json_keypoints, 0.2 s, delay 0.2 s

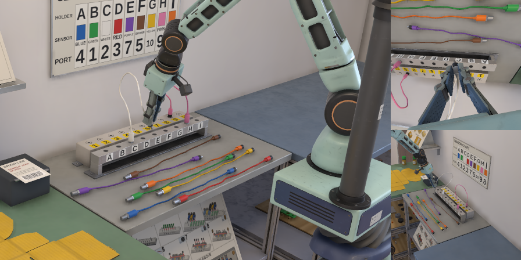R 554 111 173, 37 -13 -92, -23 95 -22, 13. Base. Camera -614 1305 855, 59 -70 -39, -74 -67 9
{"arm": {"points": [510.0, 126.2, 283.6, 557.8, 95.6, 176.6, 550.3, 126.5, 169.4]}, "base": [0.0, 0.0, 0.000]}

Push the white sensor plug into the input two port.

{"arm": {"points": [559.2, 176.2, 245.2, 635.3, 156.9, 153.9, 635.5, 176.8, 152.0]}}
